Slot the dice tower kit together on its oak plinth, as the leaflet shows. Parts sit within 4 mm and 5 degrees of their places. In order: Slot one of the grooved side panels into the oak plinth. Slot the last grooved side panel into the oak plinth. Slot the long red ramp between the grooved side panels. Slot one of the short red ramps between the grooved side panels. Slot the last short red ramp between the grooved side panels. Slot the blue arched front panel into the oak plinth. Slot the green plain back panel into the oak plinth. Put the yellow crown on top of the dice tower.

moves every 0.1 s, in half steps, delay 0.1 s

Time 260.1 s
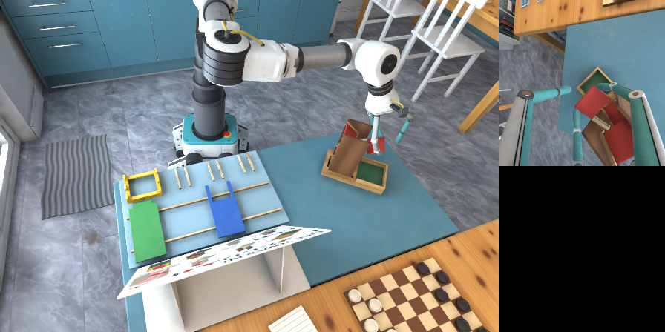C551 R615661408544589493411545510061t500468699i535521702m462508701e491592401

R494500502499500498500
R490504502
R488506503
R488506503
R490504502502502499500
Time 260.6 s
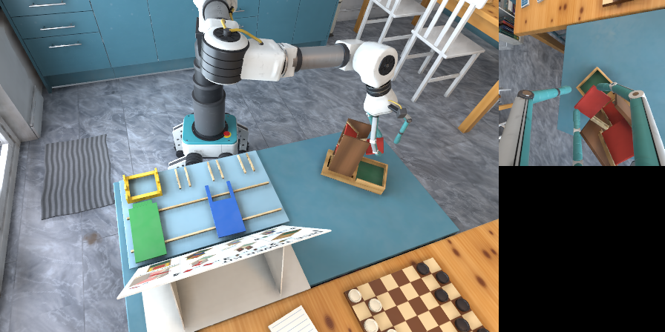C551 R614662408545589493411545510061t500468699i535521702m462508701e490591401

R490504502504506500500
R488504503505508502500
R490504502507508501500
R490506502505508502500
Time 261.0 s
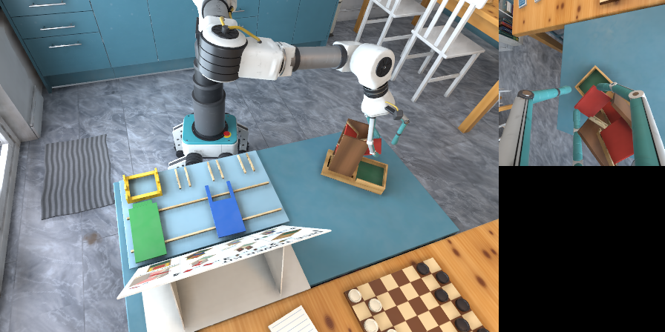C551 R612663408544589493412545513061t500468699i535521702m462508701e489589401

R490506502504506500500
hold
R493500503502504499500
R494500502502502499500
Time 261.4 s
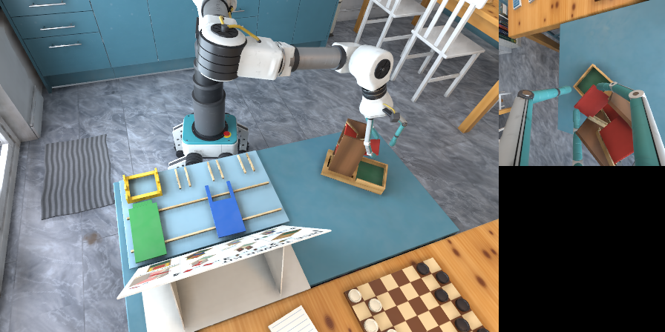C551 R611664408544590494412544517061t500468699i536520702m463507700e488589401

hold
hold
hold
R495498504
R493496505
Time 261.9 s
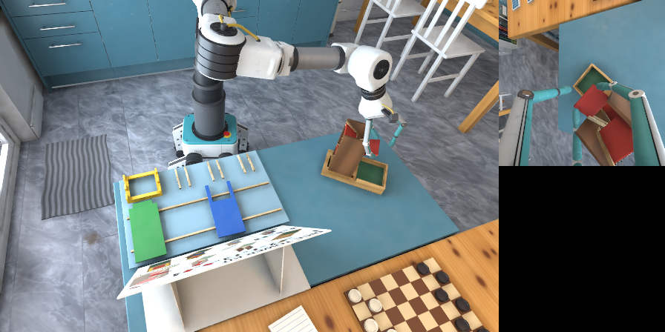C551 R611664408544590494412544518061t500468699i536520702m464506700e488588401

R492496506
R492496506
hold
R493498505
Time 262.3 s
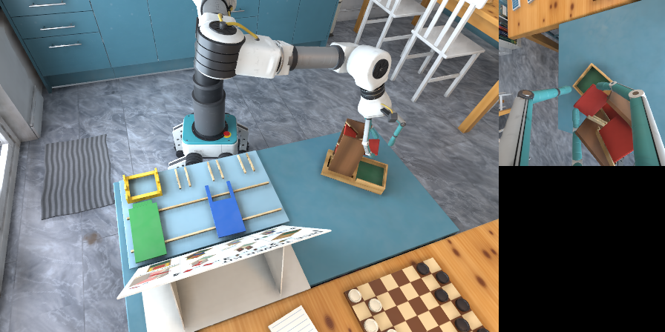C551 R610664408544590494412544518060t500468699i537519702m464505700e487587401

R495498504
R495496504
hold
hold
hold
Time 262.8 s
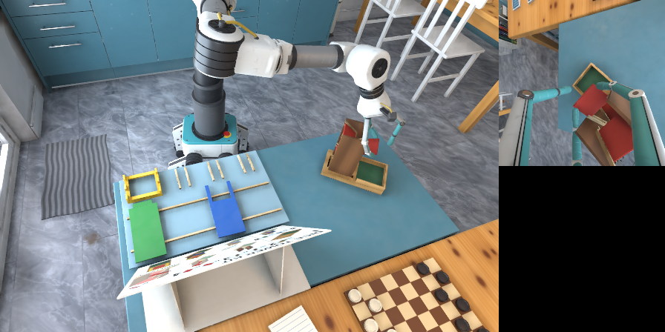C551 R610664409544590494412544518060t500468699i537519702m464505700e487587401

R501500502
R504500500
R508500499
R511498500
R512494497
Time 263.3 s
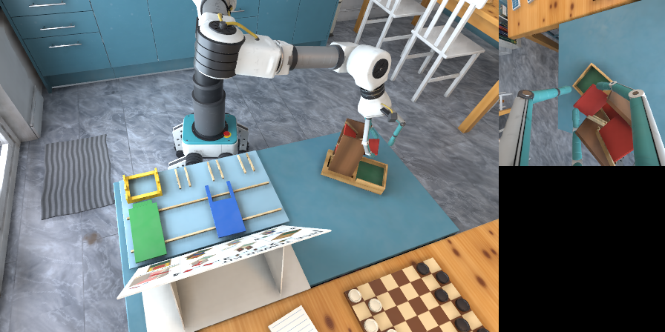C551 R611664408544590494412544518060t500468699i537519702m464505700e488588401

R514490496
R515486494
R515484496
R519478494
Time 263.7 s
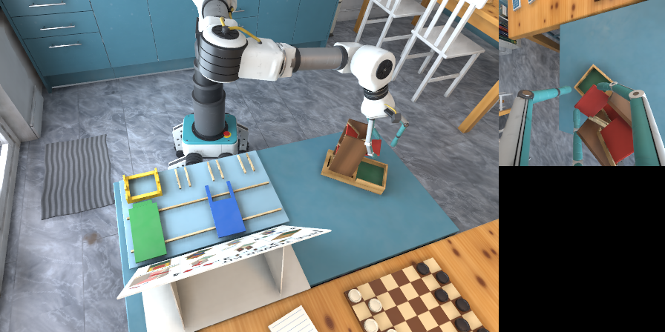C551 R613663407544590494412544518061t500468699i536521702m463508701e490591401

R521472493
R523468492
R519472494
R514476496
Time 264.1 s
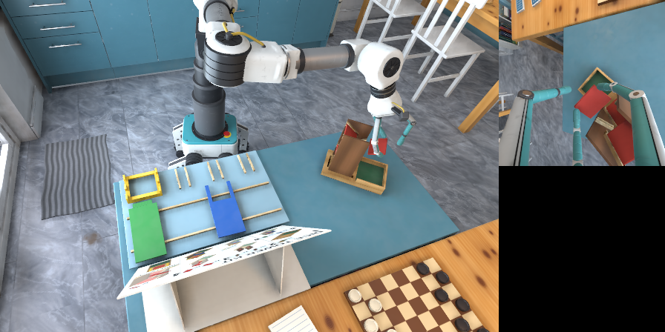C551 R617660406544590494412544518061t500468699i536521702m463507701e493594401

R506486499
hold
hold
hold
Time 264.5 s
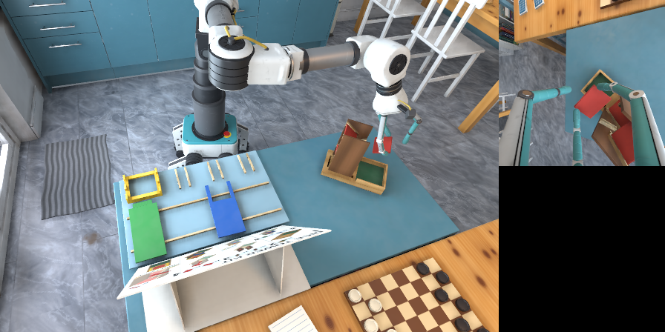C551 R618658406544590494412544518061t500468699i536521702m463507701e494595401

hold
R499474503
R497448503
R489418505501500502500
R480400504
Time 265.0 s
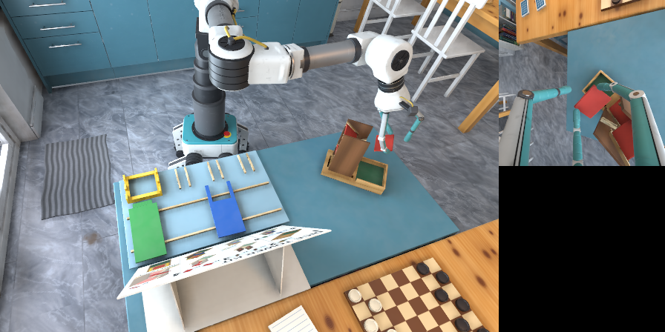C551 R618653406544590494412544518061t500468699i536521702m463507701e494595401

R469386504502500504500
R461378501502502506500
R451376502503502507500
R439388500504502509500
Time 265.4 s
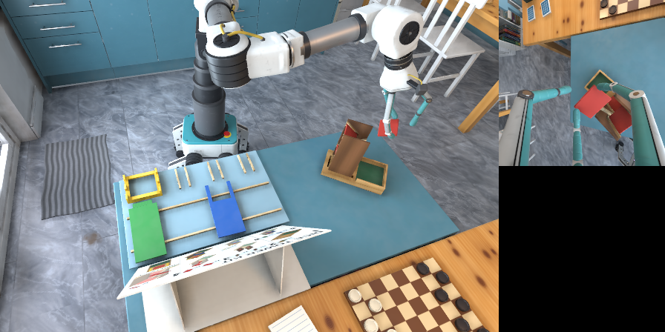C551 R613635406542591495411542519061t500468699i536521702m463507701e493593401

R419436500505502511500
R402490499506504513500e414428498
R390532497506504513500e394416502
R388554498506504515500e393416509
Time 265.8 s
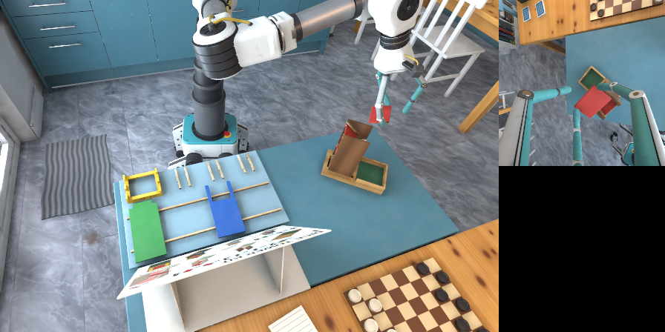C551 R599630406536593496409536521061t500468699i536521702m463507701e483584401

R387564496506504515500e400424515
R387570496506504515500
R388574498506504515500
R388574498506504515500
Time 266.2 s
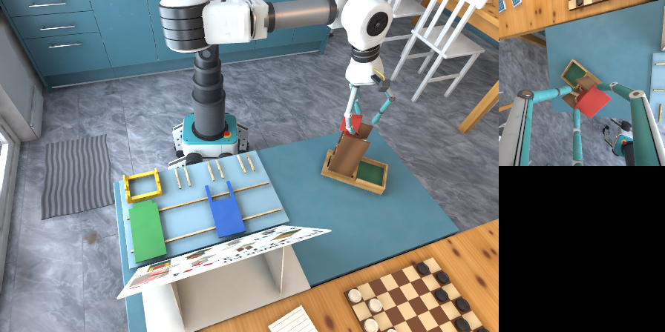C551 R582641405529596499407529524061t500468699i536521702m463507701e468572404

R388574498506504515500
R390572497508504514500
R393572498508506514500
R395574499506504515500
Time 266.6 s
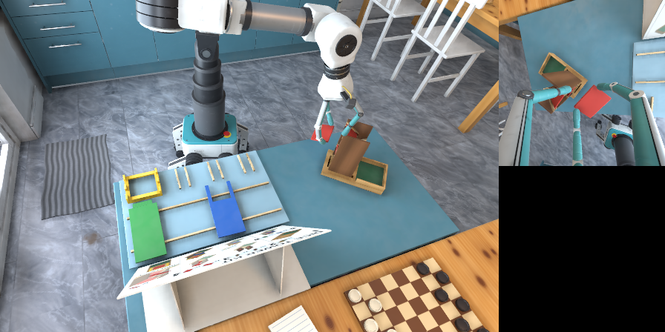C551 R565653405522597502406521527061t500468699i536521702m463507701e457566408

R394578497506504515500
R394580496506504515500
R391580499506504515500
R392578501506504513500
